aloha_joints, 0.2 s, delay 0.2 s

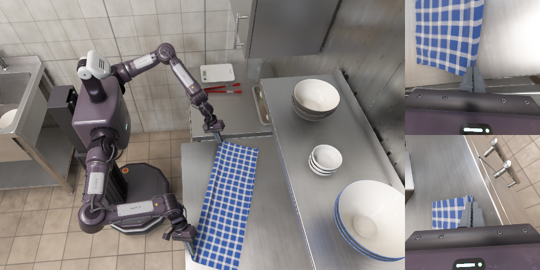R joints 28 95 -45 109 -64 -46 40, 421 -600 880, 30 -65 -70, -78 26 -57, 2. L joints 107 18 -124 85 -33 7 -128, 610 -23 880, 33 -40 -86, -85 28 -45, 1. Torso joints 669. Camera 463 -913 2172, 3 59 -81, 100 -8 -2
[1.859, 0.306, -2.159, 1.488, -0.572, 0.118, -2.231, 0.01, 0.493, 1.657, -0.778, 1.902, -1.119, -0.800, 0.703, 0.02, 0.669]

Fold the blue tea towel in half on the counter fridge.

[1.860, 0.298, -2.160, 1.480, -0.586, 0.125, -2.223, 0.15, 0.491, 1.661, -0.780, 1.903, -1.118, -0.797, 0.703, 0.15, 0.669]
